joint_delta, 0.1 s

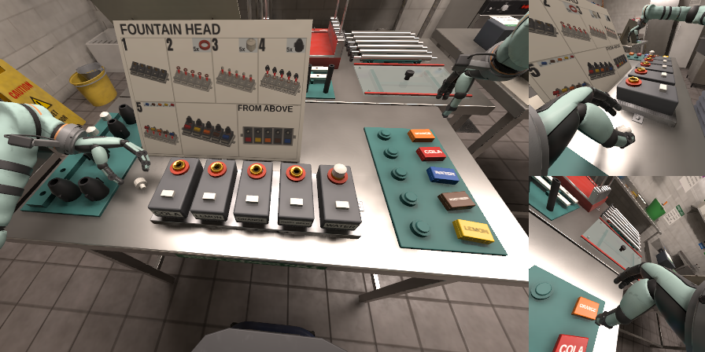R joints 100 78 -75 82 95 -76 70, 678 -370 116, 0 0 -100, 96 -26 0, 59, tips 13 3 105, 18 75 105, 4 75 105. L joints 34 61 7 85 155 -120 29, 474 340 49, -49 -51 -70, -72 69 0, 43, tips 12 -11 104, 18 -67 105, 3 -67 106. Torso joints 131. Base. Head 5 37. Camera 225 8 406, 59 7 -80, 9 -100 -3

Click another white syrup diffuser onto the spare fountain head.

R500500500500500500500501t500500500i500500500m500500500 L491483499493481502480501t500500500 B500500500
